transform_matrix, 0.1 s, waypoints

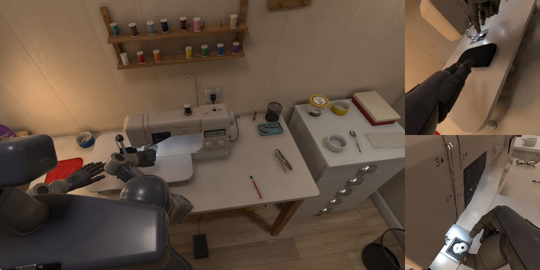R 479 -120 863, 56 14 -82, 17 -98 -6, 16, tips 15 25 124, 15 68 126, 7 43 73, -10 41 63, -22 40 57. L 362 129 837, 18 -8 -98, -76 63 -19, 30, tips 56 -104 74, 27 -144 97, 4 -154 102, -18 -145 97, -39 -123 85. Base. Camera -173 -343 1749, 64 -5 -77, -12 -99 -4
right matrix: 0.811 0.171 0.560 0.479 0.108 -0.984 0.145 -0.120 0.576 -0.057 -0.816 0.863; gripper: 0.016; thumb: 0.015 0.025 0.124; index: 0.015 0.068 0.126; middle: 0.007 0.043 0.073; ring: -0.010 0.041 0.063; little: -0.022 0.040 0.057
left matrix: -0.629 -0.756 0.181 0.362 -0.775 0.627 -0.077 0.129 -0.055 -0.189 -0.980 0.837; gripper: 0.030; thumb: 0.056 -0.104 0.074; index: 0.027 -0.144 0.097; middle: 0.004 -0.154 0.102; ring: -0.018 -0.145 0.097; little: -0.039 -0.123 0.085
base: 0.000 0.000 0.000

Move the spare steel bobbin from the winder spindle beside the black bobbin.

right matrix: 0.808 0.177 0.562 0.486 0.106 -0.982 0.156 -0.119 0.580 -0.066 -0.812 0.858; gripper: 0.017; thumb: 0.015 0.024 0.124; index: 0.015 0.069 0.125; middle: 0.007 0.043 0.074; ring: -0.010 0.040 0.066; little: -0.021 0.039 0.060
left matrix: -0.629 -0.756 0.181 0.363 -0.775 0.627 -0.077 0.128 -0.055 -0.189 -0.981 0.837; thumb: 0.056 -0.104 0.075; index: 0.027 -0.142 0.098; ring: -0.018 -0.144 0.098
